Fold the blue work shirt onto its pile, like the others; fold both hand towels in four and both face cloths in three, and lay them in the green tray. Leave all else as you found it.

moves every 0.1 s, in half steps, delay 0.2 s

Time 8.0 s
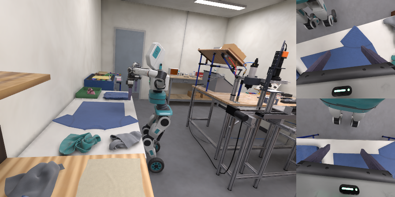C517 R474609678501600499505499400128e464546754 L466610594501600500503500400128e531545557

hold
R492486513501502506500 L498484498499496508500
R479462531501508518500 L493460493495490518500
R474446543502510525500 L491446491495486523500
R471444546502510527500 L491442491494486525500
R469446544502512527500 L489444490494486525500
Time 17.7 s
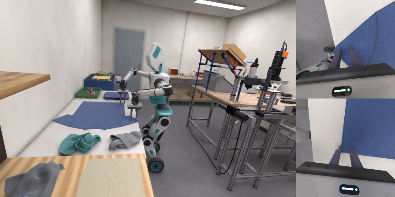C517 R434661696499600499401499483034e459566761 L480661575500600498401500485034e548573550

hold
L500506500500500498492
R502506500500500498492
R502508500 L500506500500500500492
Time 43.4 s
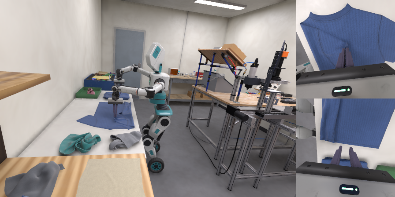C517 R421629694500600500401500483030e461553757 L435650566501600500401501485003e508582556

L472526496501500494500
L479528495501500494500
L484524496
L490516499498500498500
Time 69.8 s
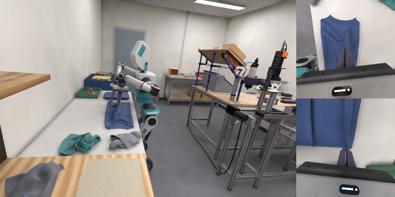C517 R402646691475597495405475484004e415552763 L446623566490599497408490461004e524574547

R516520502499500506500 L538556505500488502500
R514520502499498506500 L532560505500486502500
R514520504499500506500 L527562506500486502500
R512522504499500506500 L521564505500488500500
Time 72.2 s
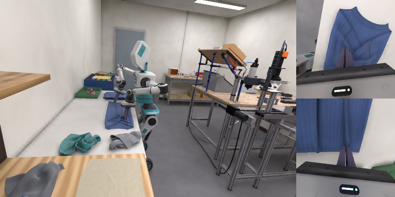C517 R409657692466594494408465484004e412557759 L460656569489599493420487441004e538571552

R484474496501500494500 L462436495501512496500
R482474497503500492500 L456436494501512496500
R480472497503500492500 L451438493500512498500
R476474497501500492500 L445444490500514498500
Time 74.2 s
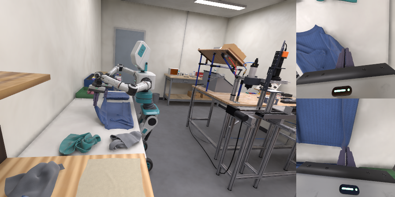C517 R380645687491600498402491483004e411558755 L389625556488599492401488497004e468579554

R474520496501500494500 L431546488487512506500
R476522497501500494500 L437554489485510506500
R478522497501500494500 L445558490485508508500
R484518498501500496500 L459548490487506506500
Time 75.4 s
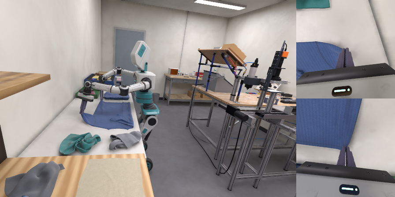C517 R371653685499600499401499483004e409565748 L365643552480596480402483513004e454585564

R510492501500500502500 L522488503504496499500
R514488502499500504500 L538480505509492495500
R518488505499500504500 L549474509513492494500e528484476
R521486505 L557472512515490494500
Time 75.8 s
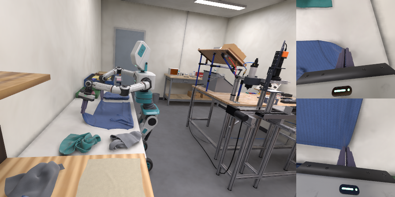C517 R373651685498600499401497483004e409564750 L370641553482597482402484509004e457584561

R526488504500500502500 L565476513515488494500
R526490504499500504500 L567482512513490492500
R526492504499500506500 L567486512511490494500
R525492506499500506500 L567490512509488493500
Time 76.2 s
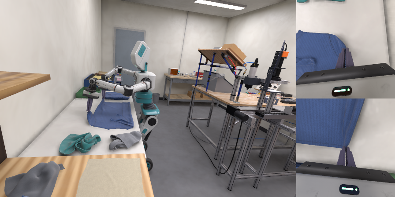C517 R378649686495600499402494483004e410561754 L383635555487599490401487500004e466582555

R525492506499500506500e508478513 L567492512507490495500
R525494506499500504500 L567492512507490495500
R523494505499500506500 L567494512507488495500
R526496504499500506500 L567498512505490495500
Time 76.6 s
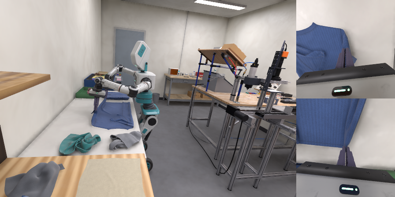C517 R383647687490599498402490483004e412556757 L398633558490599495401490491004e478582549

R526498504499500506500 L567500512505492495500
R525500506499500506500 L565502511505492497500
R526504504499500506500 L563506511502492498500
R526506504499500506500 L563510511502494498500
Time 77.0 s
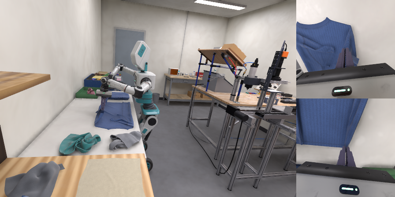C517 R389646689485599497403484483004e413554760 L413633561493600497402493484004e490581546

R526506504499500506500 L565516511502494498500
R526508504499500506500 L565518510500492500500
R526510504499500506500 L565518511500494500500
R525510506499500506500 L563518511502494500500
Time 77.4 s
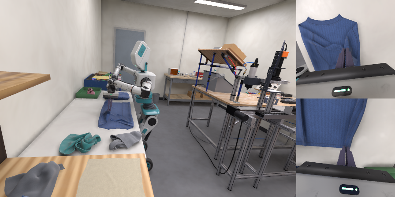C517 R395648689480598496404479483004e414553761 L427636563493600497403492479004e504579544

R526510504499500506500 L563522511502492500500
R526510504499500506500 L561524511500492500500
R526512504499500506500 L557526510500492502500
R526514504499500506500 L557530510500492502500e563486513
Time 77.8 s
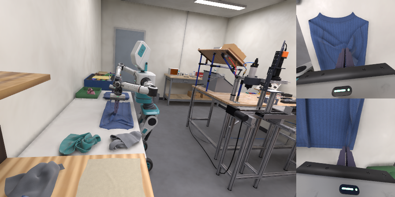C517 R400650690475597495405474484004e414553762 L441641566492600496404492473004e519575545

R526516504499500506500 L557532508500494502500
R524516503499500506500 L553532508497494504500
R522516503499500506500e496502487 L553536508497494504500
R518516505499500508500 L546532507497494504500
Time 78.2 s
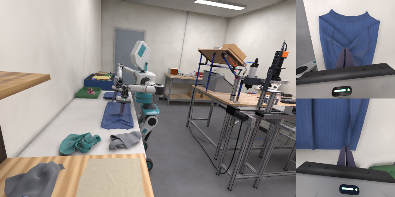C517 R406653691470595494406470484004e414554761 L454648568490599495406489469004e532571549

R512514502 L534526503
R508508501499500504500 L520518503500498502500
R504504501
hold
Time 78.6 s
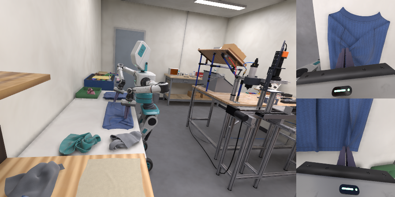C517 R409656692466594494407466484004e413555758 L461654569488599493407486466004e540568553

hold
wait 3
R500500500500500500528 L500500500500498500528
hold
hold
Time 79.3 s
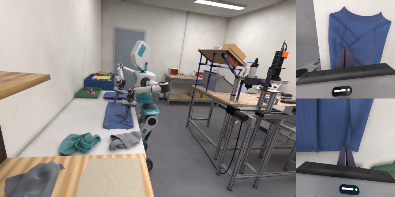C517 R409656692466594494408465484004e412555758 L461654569488599493407486466004e540568553

hold
hold
hold
hold
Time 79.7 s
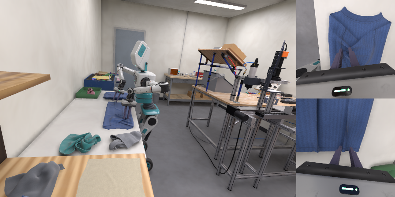C517 R409656692466594494408465484032e412555758 L461654569488599493407486465032e540568553

hold
R504494503500500498500 L504494501500498498500
R514486504503500496500 L512482500503492496500
R518470503503500494500 L516464502505486495500
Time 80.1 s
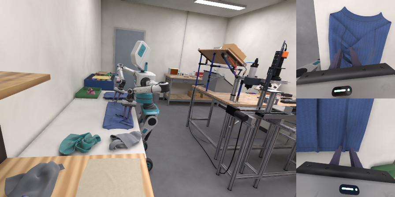C517 R409656692466594494407466484032e413555758 L462654569488599493407486465032e540568553

R516452500501502490500 L512446502505478491500
R510446501500510486500 L504440503505474491500
R504452503500520486500 L499448504505476495500
R498458502498526488500e515476510 L497456506503476496500
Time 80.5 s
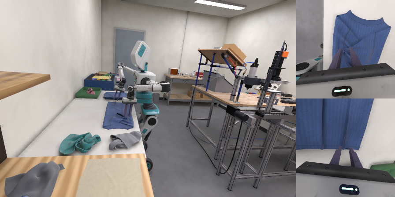C517 R412648692472596495405471485032e415550762 L464645569494600495412492452032e541568554

R496460501498528488500 L493458509503476496500
R492462501498528486500 L488460512503476496500
R488466500498528486500 L486462514503476496500
R484468498498528488500 L483466518503476496500
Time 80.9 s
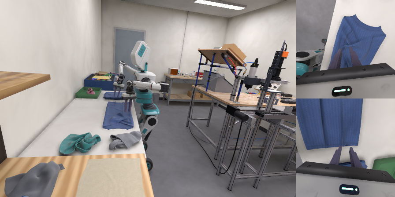C517 R412638693481598499402481505032e418546764 L463634571497600497422496437032e537569552

R480472497500528488500 L479470521502476498500
R474476496500528488500 L474474525502476498500
R468480495498528488500 L472480526503476496500
R468486497497526490500 L474486525503478496500
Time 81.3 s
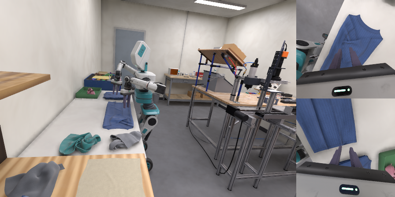C517 R408632693491600501404492526032e418545765 L459627575499600498436498423032e527572548

R472494498499518492500 L481492519500484498500
R484498498501510496500 L488496512500490500500
R494498499
hold
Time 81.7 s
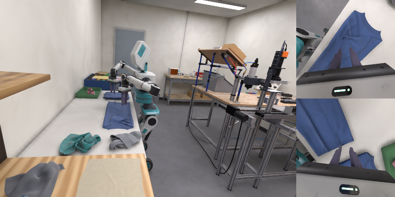C517 R402629692499600500409499542032e417547764 L454624580501600499447500415032e517575545

R500500500500500500500
hold
hold
B496500505
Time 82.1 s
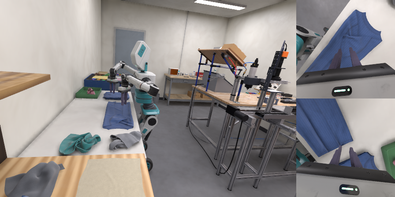C517 R402629692499600500410499543032e417547764 L454624580501600499448500414032e517575545

B485500519
B473499536
R504496499 B465498547
R502498498 B464499548
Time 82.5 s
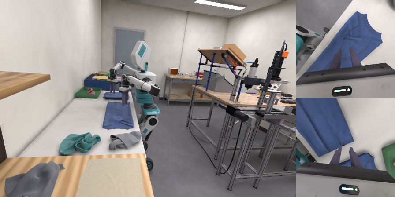C517 R405630689500600500408500539032e419547759 L462624579502600499452500413032e531575547

L500500500 B471499538
B485500520
R496502501
L494502501
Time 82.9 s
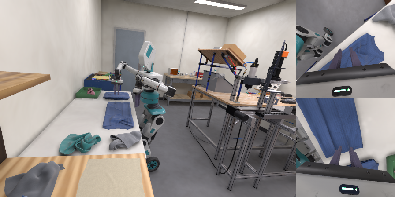C517 R420629679499600501404499527032e423547751 L490624577501600499463500407032e559575554

hold
hold
hold
hold
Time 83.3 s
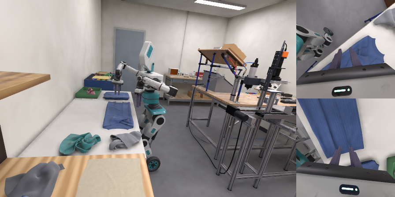C517 R419629679499600500404499527032e423547752 L490624577501600499463500407032e557575553

R495500503500506500504 L487500518500498500504
R493500507500512500500 L474500539500496500500
R489502508500516500500 L462502555500494500500
R486502510500518500500 L456502566500490500500
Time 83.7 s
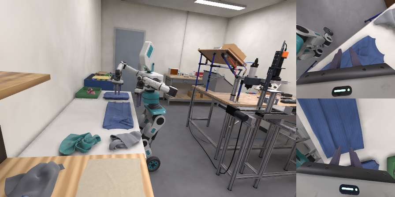C517 R418629679499600500405499530032e423547752 L488624580501600499464500407032e552576551

R484502510500520500500 L455504572500490500500
R484504510500520500500 L455504572500492500500
R486504510500520500500 L457506573502490500500e398502509
R486506512500522500500 L459508575502490500500e409486511
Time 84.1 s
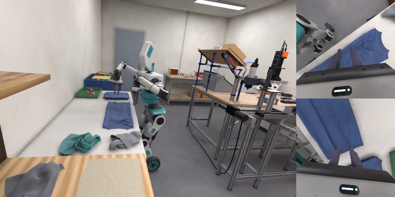C517 R415630681499600501410499543036e423547754 L478625595502600499470500404036e528582549

R486506512500522502500 L461508575502490500500e413478518
R486506510500522502500 L460508577502490500500e412474524
R486506510500522500500 L463510575502492502500e414482534
R486510510500522500500 L465512576500492502500e416492536
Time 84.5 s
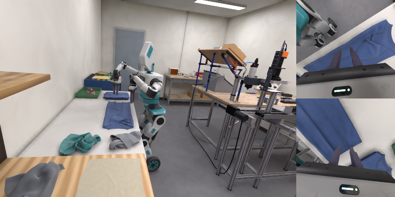C517 R412631684499600500418499558036e423547756 L469627611502600499478500402036e507578554

R487510508500522500500 L467512576502490500500
R487510508500522500500 L470512579502490500500
R488510510500522500500 L472514579502490502500
R488510510500522502500 L474514581502490502500
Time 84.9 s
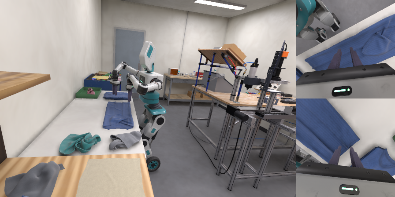C517 R410633686499600501429499571036e423548757 L461629628502600499485500401036e488577563

R487510508500522502500 L478514582502490500500
R489512508500522500500 L482514582502490500500
R489512508498522500500 L486516583500490500500
R487512508498522500500 L488516583500492502500
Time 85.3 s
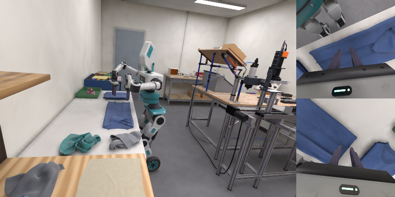C517 R407635688499600501442499582036e423549759 L456632646502600500493500400036e473578577

R487514506500520500500 L490518581502492502500
R487516506500520500500 L492520582502490500500
R489518506500520500500 L494522582502490500500
R489520506500518500500e499500496 L494524582502490500500
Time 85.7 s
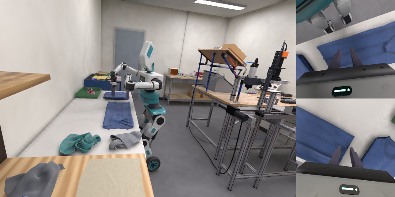C517 R404638690499600500457499590036e423551759 L453636665502600499500499400036e462579594

R489522504500518502500 L494528580502490500500
R489522504500518502500 L492530580502490502500
R491524507500518500500 L495530578502492502500
R491524505500518500500 L497528574502492500500
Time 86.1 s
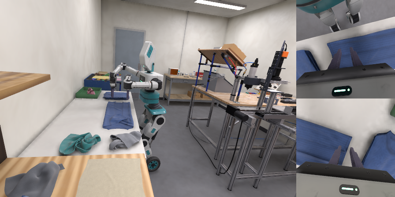C517 R402643691499600500470499596036e422551759 L452642683502600500508500400036e457581611

R493520503500514500500 L498522558502492500500e494502554
R496512501500510500500 L496514540e498498538
R498504502 L497506522502498502500
R498502500
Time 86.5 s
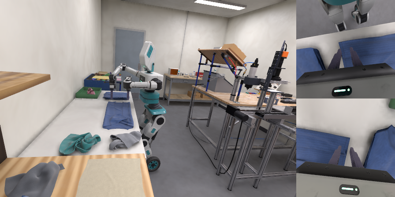C517 R400648692499600501482499598036e422553759 L451648697502600500514500401036e455583624

hold
hold
hold
hold
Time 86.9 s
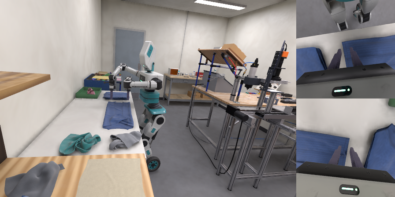C517 R400648692499600501483499599036e421553758 L451648699501600501515500401036e455583624

R500512500 L500512500
R500526500 L498528500
R498538500 L498540500
R498544500 L498544498
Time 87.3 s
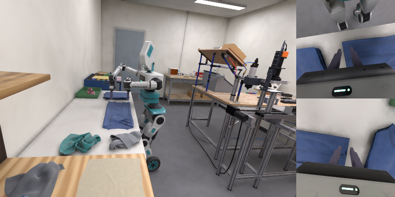C517 R400651692499600501483499599036e421554758 L451651699501600501515500401036e456584624

R498538500 L498536498500502500500
R498526500 L498524500
R500512500 L500512500
hold
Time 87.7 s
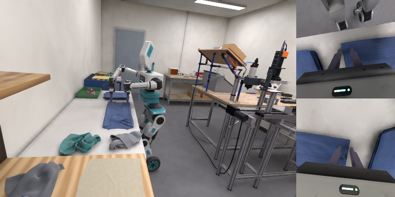C517 R399659692499600501483499599036e419558756 L450659699501600501514500401036e456588624

L500500500
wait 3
L500502500
R500504500 L500504500
R500506500 L500506500
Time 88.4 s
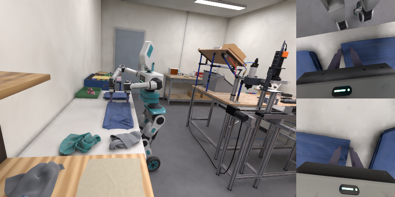C517 R400659692499600501483499599036e419558756 L450659699501600501514500401036e456589624

R500508500 L500506500
R500508500 L500506500
R500506500 L500506500
R500506500
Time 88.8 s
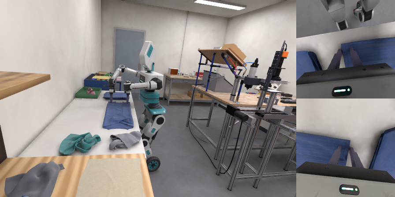C517 R400660692499600500483499599036e419559756 L450661699501600501514500401036e456589624

R500508500 L500506500
hold
R500506502
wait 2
R500506500502500500492 L500506500500500500492
hold
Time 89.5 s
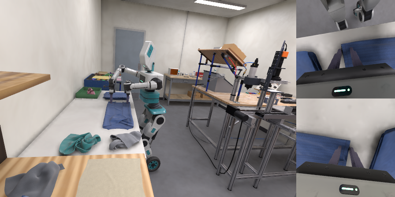C517 R400661692499600500483500599036e419559756 L450661699501600500514500401036e456589624

L500504498
R500506502
R499506504502500500492
L500504502500500500492
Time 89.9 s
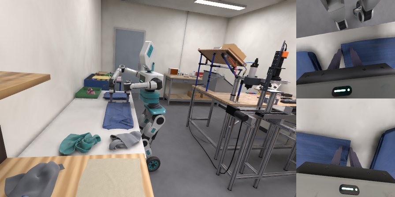C517 R400660692499600500483500599028e419559756 L450661699501600500514500401031e456589624

R499506504502500500492
L500506502502500498492
R499508504502500498495
L498506500500500500494
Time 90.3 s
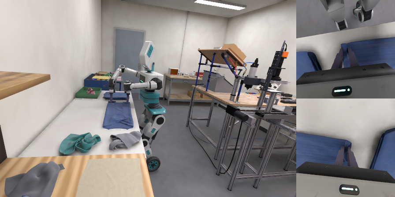C517 R400660692499600500483500599013e419559756 L451661699501600500514499401014e456589624

R499506504500500500497
L500506502500500500497
R499508504
L500504500502500500497
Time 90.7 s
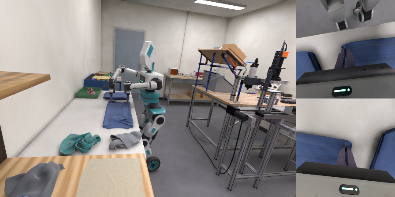C517 R400660692499600500483500599007e419559756 L450661699501600500514500401004e456589625

R499506504502500500497
L500506500
R501508504
hold
